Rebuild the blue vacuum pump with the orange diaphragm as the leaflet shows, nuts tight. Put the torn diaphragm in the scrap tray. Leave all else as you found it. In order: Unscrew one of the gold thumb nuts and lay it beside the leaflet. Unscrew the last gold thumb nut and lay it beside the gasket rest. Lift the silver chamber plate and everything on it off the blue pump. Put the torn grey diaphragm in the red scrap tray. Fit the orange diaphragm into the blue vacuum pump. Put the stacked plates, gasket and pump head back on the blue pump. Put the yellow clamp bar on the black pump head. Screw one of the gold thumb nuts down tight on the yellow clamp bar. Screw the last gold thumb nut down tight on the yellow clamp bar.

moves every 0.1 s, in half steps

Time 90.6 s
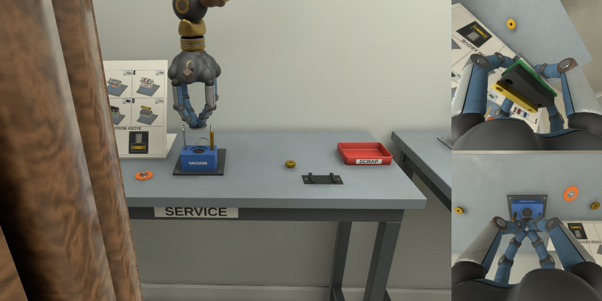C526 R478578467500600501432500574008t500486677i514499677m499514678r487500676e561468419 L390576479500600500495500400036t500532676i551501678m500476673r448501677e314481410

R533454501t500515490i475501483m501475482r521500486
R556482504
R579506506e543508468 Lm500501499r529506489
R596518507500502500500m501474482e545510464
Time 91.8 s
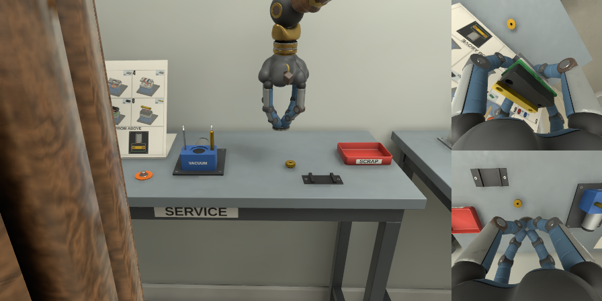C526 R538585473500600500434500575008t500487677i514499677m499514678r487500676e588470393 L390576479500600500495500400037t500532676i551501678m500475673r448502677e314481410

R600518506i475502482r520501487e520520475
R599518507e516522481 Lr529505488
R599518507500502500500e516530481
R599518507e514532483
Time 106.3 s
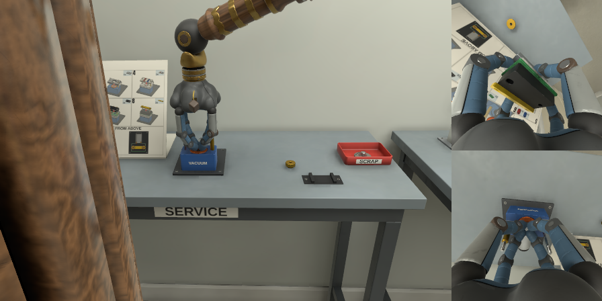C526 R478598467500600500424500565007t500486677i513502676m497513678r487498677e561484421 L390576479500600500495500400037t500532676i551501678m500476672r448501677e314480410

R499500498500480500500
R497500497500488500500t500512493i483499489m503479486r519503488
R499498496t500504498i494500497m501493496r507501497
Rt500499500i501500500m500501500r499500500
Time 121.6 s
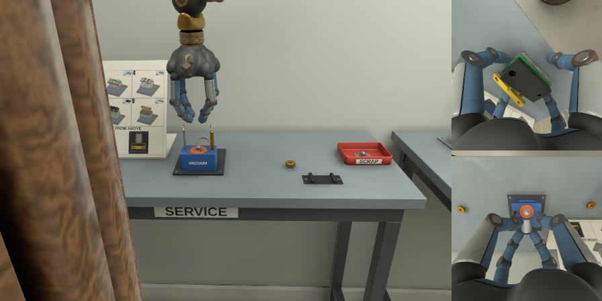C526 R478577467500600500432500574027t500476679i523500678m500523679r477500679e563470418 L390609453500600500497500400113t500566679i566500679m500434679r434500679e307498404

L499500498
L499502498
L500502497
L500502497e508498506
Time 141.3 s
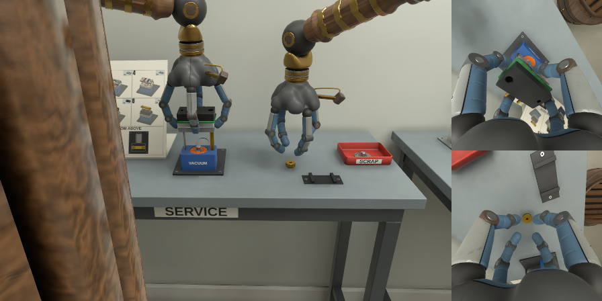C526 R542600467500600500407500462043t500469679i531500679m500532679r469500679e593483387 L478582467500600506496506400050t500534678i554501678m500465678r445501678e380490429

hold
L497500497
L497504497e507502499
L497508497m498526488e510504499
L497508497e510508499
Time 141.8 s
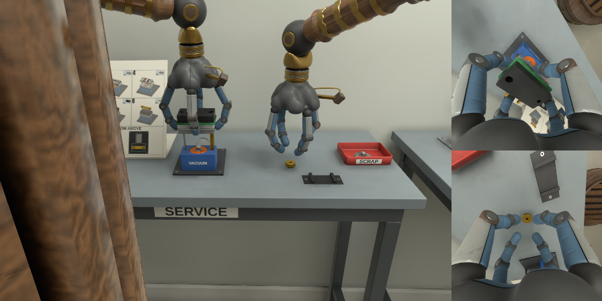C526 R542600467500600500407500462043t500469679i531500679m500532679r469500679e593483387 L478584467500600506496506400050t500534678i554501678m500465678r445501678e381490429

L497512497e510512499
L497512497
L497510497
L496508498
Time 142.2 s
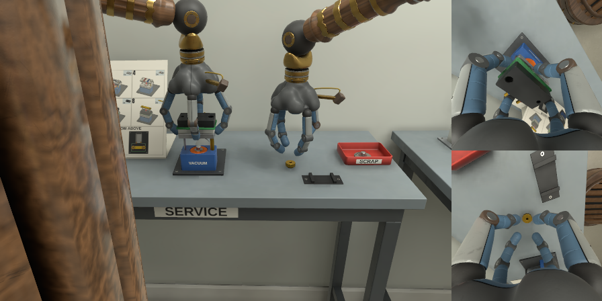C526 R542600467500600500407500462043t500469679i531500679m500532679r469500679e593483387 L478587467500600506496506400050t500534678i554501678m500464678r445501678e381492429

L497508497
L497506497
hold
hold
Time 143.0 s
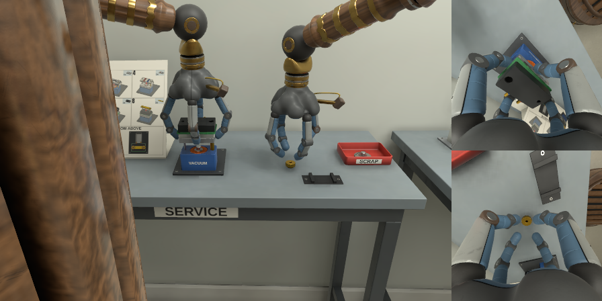C526 R542604466500600500407500462043t500469679i531500679m500532679r469500679e593485387 L478590467500600506496506400050t500534678i554501678m500465678r445501678e381494429

R497542497t500503500i496500500m500498500r503500500e491530513 L497512497
R497538497t500509500i491500500m500492500r509500500e489526515 L497512497497502500500
R497526497t500507500i494500500m500494500r506500500 L496512498494500500500
R497514497t500506498i491500496m500491497r510500496 L496512498494500500500
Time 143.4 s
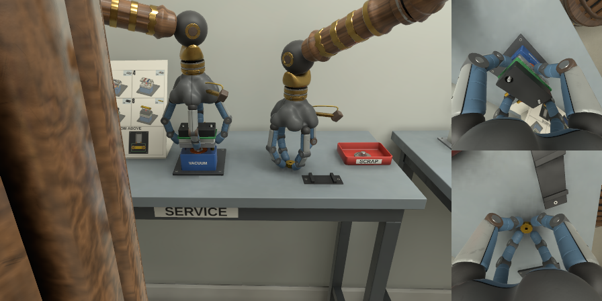C526 R542612466500600500407500462030t500476679i525500679m500526679r475500679e591490389 L478594467500600503496503400050t500534678i554501678m500465678r445501678e382496429

Rt500502500i497500500m500498500r503500500 L497514497496500501500
Rt500504500i496500500m500496500r504500500 L497512497
Rt500499501i502500501r498500501 L497510497
Rt500502499i497500498m500498499r503500498 L496508498500500500500
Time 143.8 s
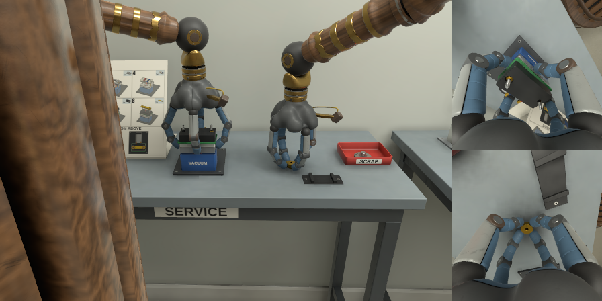C526 R542612466500600500407500462026t500477679i523500679m500523679r477500679e591491389 L478598467500600501496501400050t500534678i554501678m500465678r445501678e384499428

Rt500509494i486500492m500488493r515500492 L496506498
Rt500517490i476500486m500478487r525500486 L497502497
Rt500519489i473500483m500474484r528500483
hold
Ri474499484
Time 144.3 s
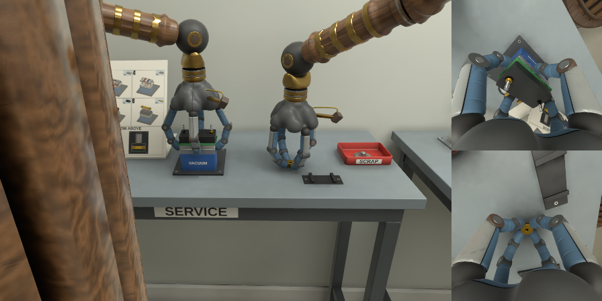C526 R542612466500600500407500462021t500480677i521500677m500521677r480500678e591491389 L478599467500600501496501400051t500534678i554501678m500464678r444501678e384500428

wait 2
Lt500490496i486501496m499514494r516501496
L497496497t500501500i499500500m500501500r501500500
Li501500500m500499500r499500500
L497496497t500501500i501500500m500499500r499500500
Lt500501500i501500500m500499500r499500500
Lt500502500i502500500m500498500r498500500
Lt500514500i509500500m500486499r491500500
Lt500521500i515500500m500480499r486500500
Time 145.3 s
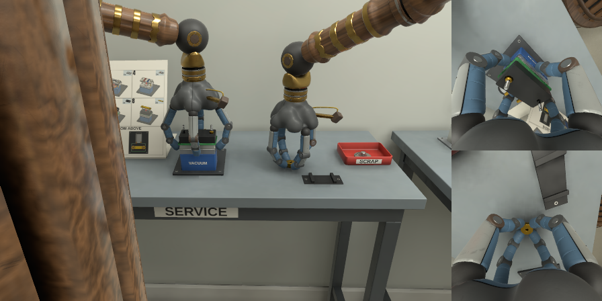C526 R542612466500600500407500462021t500480677i521500677m500521677r480500678e591491389 L478598467500600501496501400063t500541678i559500678m500458679r440501678e384499428

Lt500523500i518500500m500478500r482499500
Lt500518500i515500500m500482500r484499500
Li508500500r491499500
L497496497i502500500m500494500r498500500
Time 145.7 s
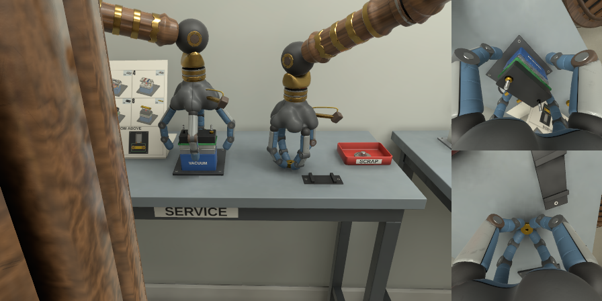C526 R542612466500600500407500462021t500480677i521500677m500521677r480500678e591491389 L478598467500600501496501400112t500566679i578500678m500435678r421500679e384499428

L497488497i498500500r502500500
L499476498t500501500i496500500r504500500
L499454498i495500500r505500500e503476503
L499434498i495500500r505500500e501462504
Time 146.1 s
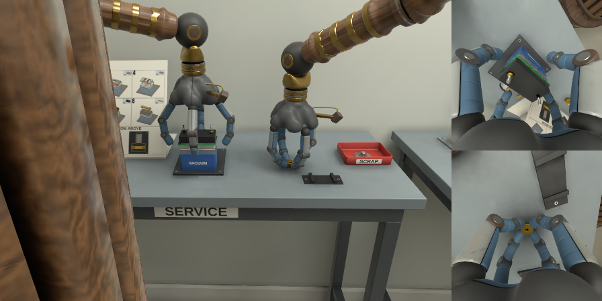C526 R542613466500600500407500462021t500480677i521500677m500521677r480500678e591491389 L478593467500600501496501400116t500568679i575500678m500432678r424500678e383496428

L499422498i495500500r505500500e497460503
L495420497i495500500r505500500e497464503
L482434494r505500500e486466502
L465454496
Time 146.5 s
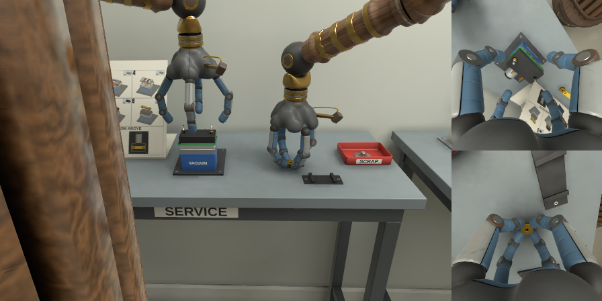C526 R542613466500600500407500462021t500480677i521500677m500521677r480500678e591491389 L476577467500600502496502400116t500568679i569500678m500432678r430500679e379487429

R499496498 L441476496
L421492491
L418498491e429496495
L428500491e442492494
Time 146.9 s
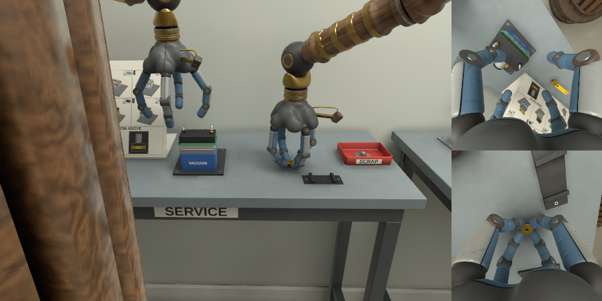C526 R542612466500600500407500462021t500480677i521500677m500521677r480500678e591491389 L461574466500600502496502400116t500568679i569500678m500432678r432500679e364484429

L449498494
L469498495
L486500496
hold
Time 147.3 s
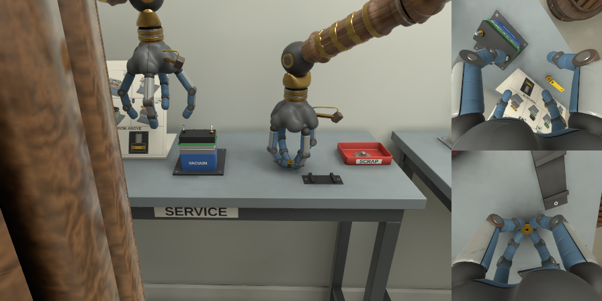C526 R542612466500600500407500462021t500480677i521500677m500521677r480500678e592491389 L454574465500600501496501400116t500568679i569500678m500432678r432500679e358484428

hold
hold
hold
Rt500517490i474498485 Lt500506502i511500502m500494502r488500502
L497498497t500520503i535500501m500480503r465500501
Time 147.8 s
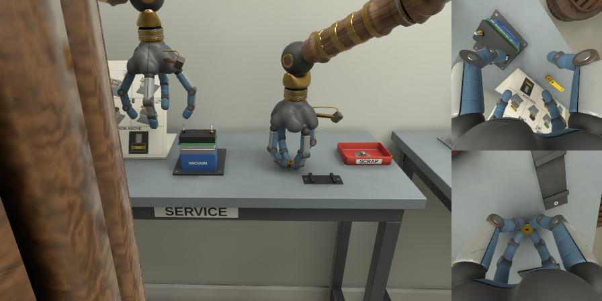C526 R542612466500600500407500462021t500480677i521500677m500521677r480500678e591491389 L454575465500600501496501400119t500569679i571500679m500431679r429500679e358484428

Lt500533502i552500494m500467502r448500494
Lt500530499i554500484m500466498r447500484
Lt500520497i537500482r463500482
Lt500510498i520500487r481500488
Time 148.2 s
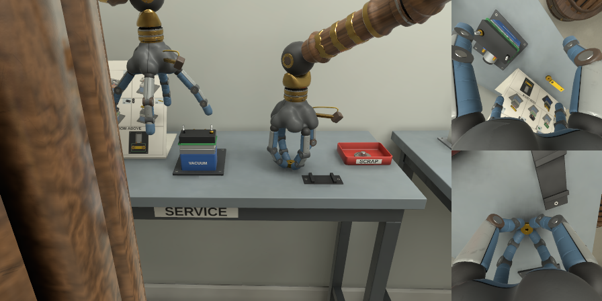C526 R542612466500600500407500462021t500480677i521500678m500521677r480500678e591491389 L454575465500600501496501400192t500605680i632500668m500393680r368500668e358484428

Lt500505499i512500491r489500492
Li509500493
L496498498t500493500m500503500r493500495
L489500499t500487500m500508500
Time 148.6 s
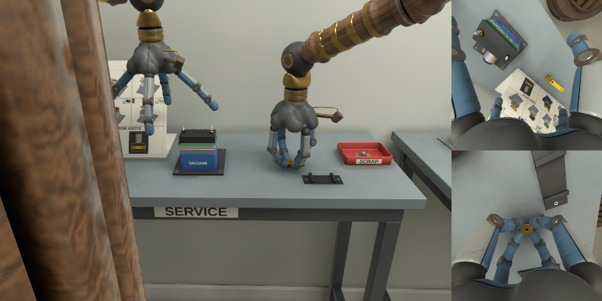C526 R542612466500600500407500462021t500480677i521500678m500521677r480500678e591491389 L454575465500600501496501400195t500608679i645500658m500392679r356500659e357484428

L477502498t500489500m500512500
L462504499500498500500t500492500m500511500
L449508499t500495500m500511500
L442510500499498498500t500495500m500511500e458500491
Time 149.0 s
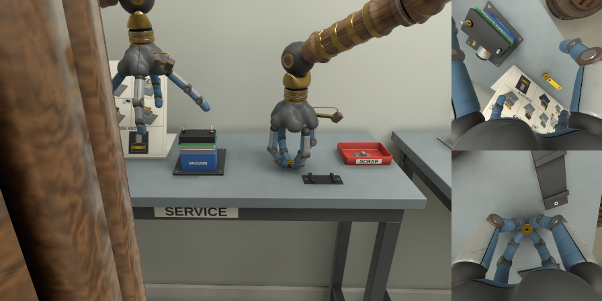C526 R542612466500600500407500462021t500480677i521500678m500521677r480500678e591491389 L448575465500600501497501400171t500595680i646500657m500405679r354500657e351485426

L440508501499496498500t500495500m500511500e458498488
L442506500500496500500t500493500m500511500
L442510500t500493500m500511500
L442510500500498500500t500492500m500511500
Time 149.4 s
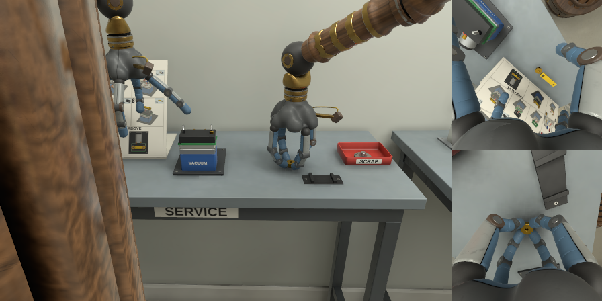C526 R542612466500600500407500462021t500480677i521500678m500521677r480500678e591491389 L434578466500600501499501400147t500587680i646500657m500420679r354500657e340485423

L442508500500496500500t500492500m500511500
L442508500t500492499m500512500e464500486
L442510500498496501500t500492499m500512500
L440508501t500492500m500512500
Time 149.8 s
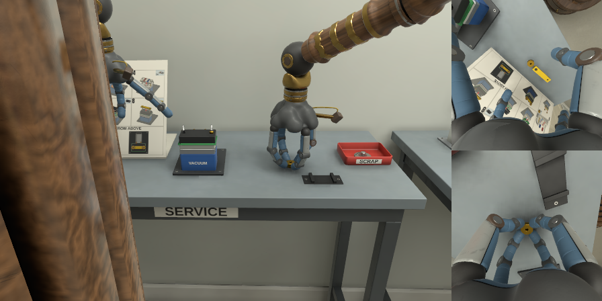C526 R542612466500600500407500462021t500480677i521500678m500521677r480500678e592491389 L421581467500600501502501400122t500576679i646500657m500434679r354500657e331485419

L440508501500496500500t500492500m500512500
L440510501t500489500m500512500e467502483
L442510500500498500500t500488500m500513500
L445508500500496500500t500488500m500513495
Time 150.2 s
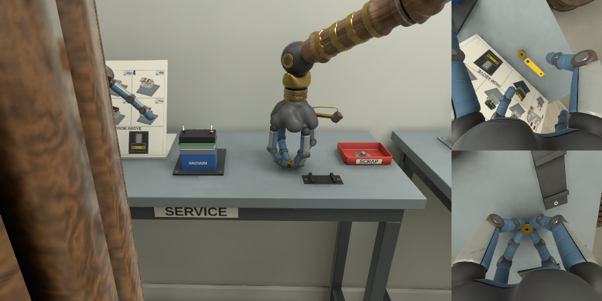C526 R542612466500600500407500462021t500480677i521500678m500521677r480500678e592491389 L409583467500600501504501400094t500563679i646500657m500449679r354500657e321485414

L446512499t500488500m500513489
Rr527499483 L456516501t500488500m500511486
L466522500500498500500t500488496m500511489
L477524501t500488491m500511494e499512498
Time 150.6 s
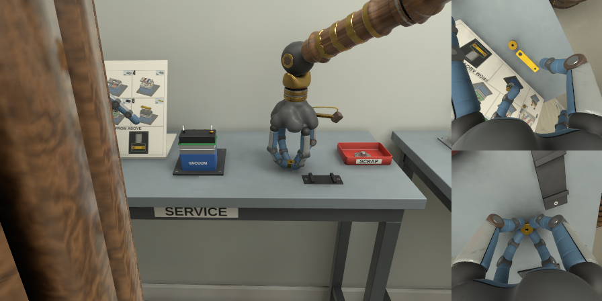C526 R542612466500600500407500462021t500480677i521500678m500521677r480499678e592491389 L399587468500600500506500400062t500547678i646500657m500466665r354500657e315488411

L486522499t500490490m500504498
L492518499t500488488m500504499
L496518498t500488492m500503500
L497514500
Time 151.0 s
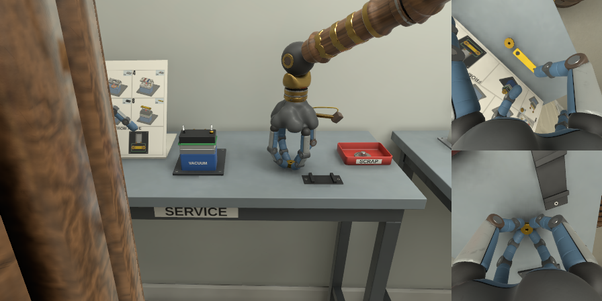C526 R542612466500600500407500462021t500480677i521500678m500521677r480499678e591491389 L397591468500600500506500400039t500531664i646500657m500472663r354500657e315490410

L499512498t500495499
L499512498t500505502i499500501m500505497r501500501
L499512498t500507502i500499500m500501500r501500500
L499512498t500500499
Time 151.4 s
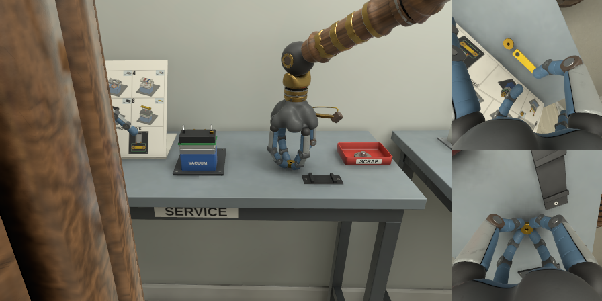C526 R542612466500600500407500462021t500480677i521500678m500521677r480499678e591491389 L397595469500600500506500400037t500532664i646500658m500476662r355500658e315492410

L497512500t500495498m500501500
L497512500t500490495i495500504m500509495r499500499
L497514497t500499500i500501500m500499500r495500495
L499514496t500499501r497500497e512506508
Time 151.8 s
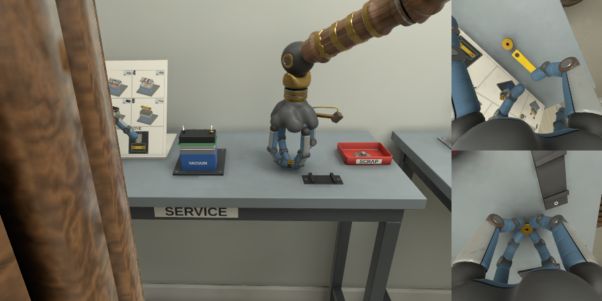C526 R542612466500600500407500462021t500480677i521500678m500521677r480499678e591491389 L397598469500600500506500400026t500525661i643500659m500480660r360500663e316494410

L499512498
L500510500i501500499r494500495
L499512498m500499501
L499514498r493500493
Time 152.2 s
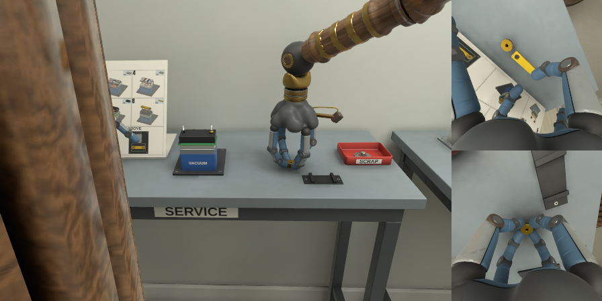C526 R542612466500600500407500462021t500480677i521500678m500521677r480499678e592491389 L397601469500600500506500400031t500526663i646500658m500475662r357500660e317495411

L499512498r497500497
L499510498r498500498
L496508498r497500497
L497504497r496500496
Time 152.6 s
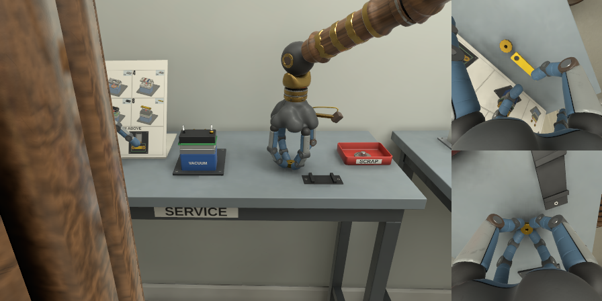C526 R542612466500600500407500462021t500480677i521500678m500521677r480499678e592491389 L397603469500600500506500400032t500526663i646500657m500474663r357500660e317497411

hold
hold
Lr497500497
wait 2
L499508498r497500497
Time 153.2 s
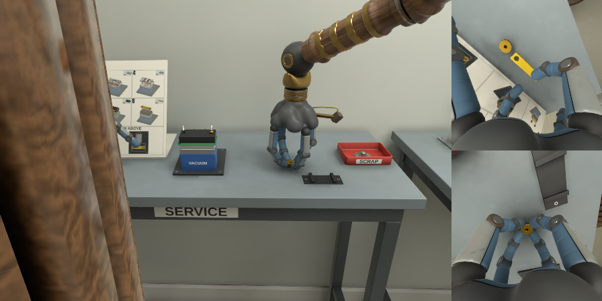C526 R542612466500600500407500462021t500480677i521500678m500521677r480499678e592491389 L397604469500600500506500400032t500526663i646500657m500474663r358500661e317497411

L499520496
L500536494500502500500
L500544494r497500497e515524505
L500538497500502500500
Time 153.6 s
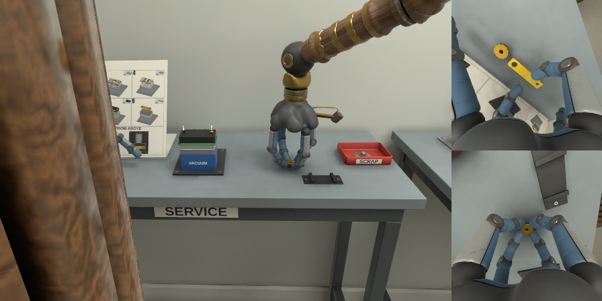C526 R542612466500600500407500462021t500480677i521500678m500521677r480499678e592491389 L398612469500600500505500400032t500526663i646500657m500474663r360500663e319501411

L499528498r497500497
L499524496r497500497
L497518497r494500494
L499508498
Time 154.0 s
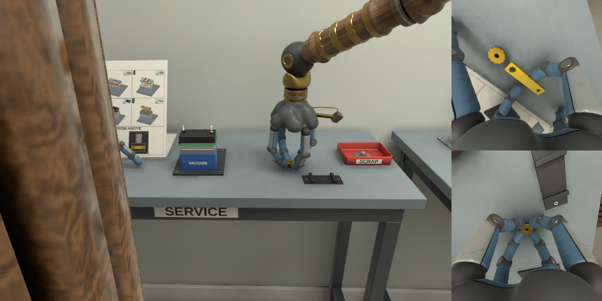C526 R542612466500600500407500462021t500480677i521500678m500521677r480499678e592491389 L398617469500600500504500400032t500526663i646500657m500474663r361500664e320505411

hold
hold
Lt500495500m500505500
hold
Lt500495500m500505500
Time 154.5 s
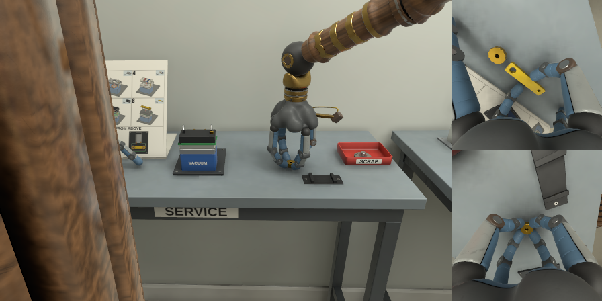C526 R542612466500600500407500462021t500480677i521500678m500521677r480499678e592491389 L398617469500600500504500400025t500522663i646500657m500478663r360500663e320505411

Rm499475484r526498483 Lt500495500m500505500
Lt500495500m500505500
Lt500501500m500502500
Lt500499498i499500501m500503497r495500495
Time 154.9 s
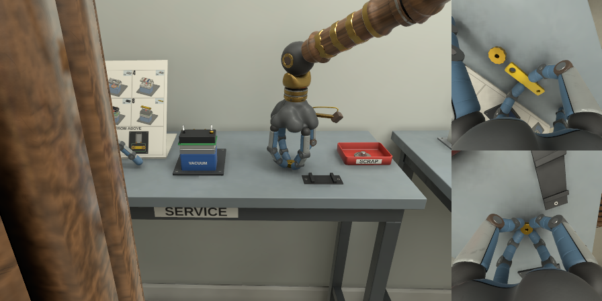C526 R542612466500600500407500462021t500480678i520500678m499520677r480499677e592491389 L398617469500600500504500400018t500519663i646500657m500481664r360500663e320505411

Lt500497497i494500505m500506495r499500499
Li492500506m500505496r502500502
Li492500506r504500503
Li492500506r504500503
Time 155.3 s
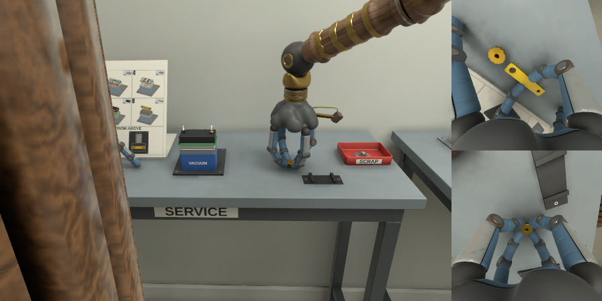C526 R542612466500600500407500462021t500480678i520500678m499520677r480499677e592491389 L398617469500600500505500400017t500518662i638500663m500482662r362500665e320505411

Li493500505m500504498r505500503
Li492500505r506500504
Ri474498484m501476485r526500484 Li492500505r507500505
Lr508500505
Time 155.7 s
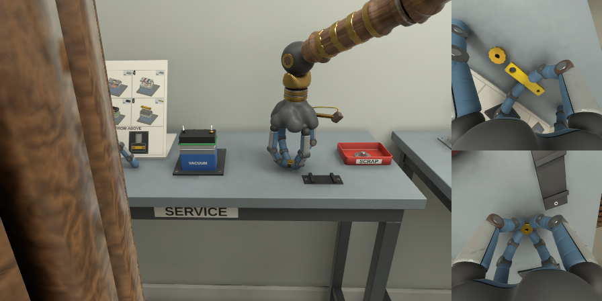C526 R542612466500600500407500462021t500480678i520500678m499520677r480499678e592491389 L398617469500600500504500400017t500518662i633500667m500482663r365500667e320505411

hold
Li494500504
Li494500504r508500505
hold
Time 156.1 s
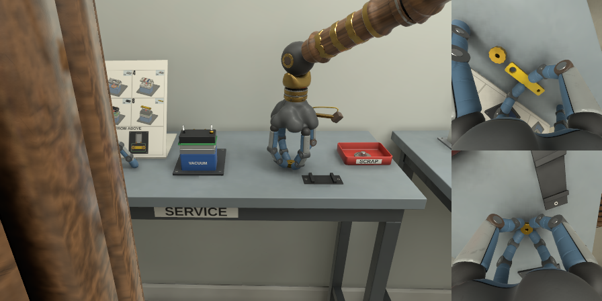C526 R542612466500600500407500462021t500480678i520500678m500520677r480499678e591491389 L398616469500600500504500400016t500518662i632500668m500482663r367500668e320505411

L497502497i493500504r508500505
L497498497
L497492497
L499486498
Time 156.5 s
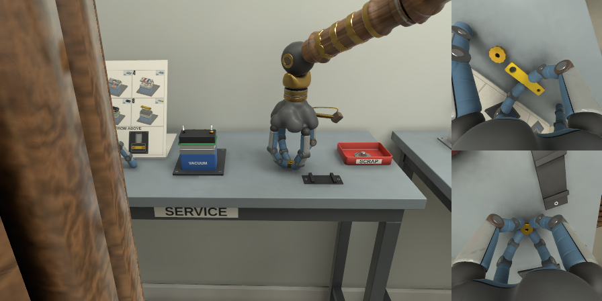C526 R542612466500600500407500462021t500480678i520500678m500520677r480499678e591491389 L398616469500600500504500400016t500518662i628500670m500482662r371500670e320504411

L499482498i495500503r506500503
L499482498t500497498i496500503r504500502
L497482497i496500503r504500502
L497484497
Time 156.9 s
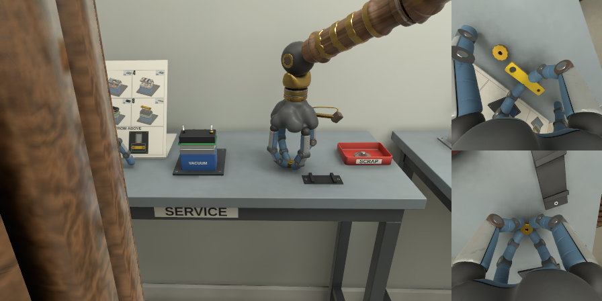C526 R542612466500600500407500462021t500480678i520500678m500520677r480499678e592491389 L398612469500600500505500400016t500518662i623500673m500482662r377500674e319503411

L499490498
L499496498
hold
hold
hold
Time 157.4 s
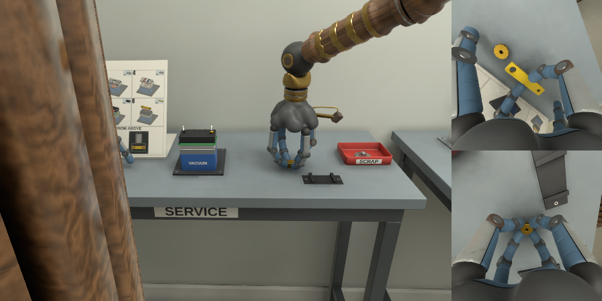C526 R542612466500600500407500462021t500480678i520500678m500520677r480499678e592491389 L398611469500600500504500400016t500518662i621500675m500482662r379500675e319502411

L499490496e509492508
L500480494
L503464495
L506450492
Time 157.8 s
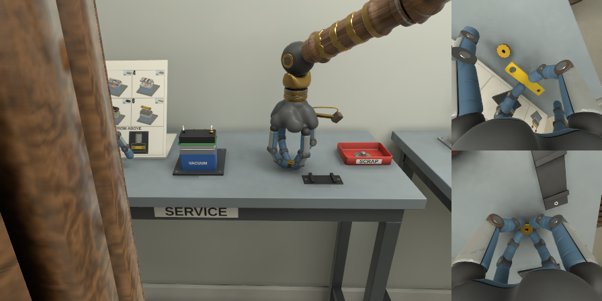C526 R542612466500600500407500462021t500480678i520500678m500520677r480499678e592491389 L398606468500600500504500400016t500518662i621500675m500482662r379500675e318499411

L509432489
L514422488e504456507
L525418489498500501500e513454512
L538422489e527462519
